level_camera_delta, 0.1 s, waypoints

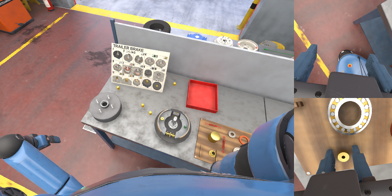R 596 866 129, 0 100 0, 34 0 94, 35. L -478 682 168, -14 96 24, 87 0 50, 94. Base. Camera 879, 0 84 54, 100 0 0

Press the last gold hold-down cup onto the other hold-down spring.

R500499500500500500473 L499501500 B500500500
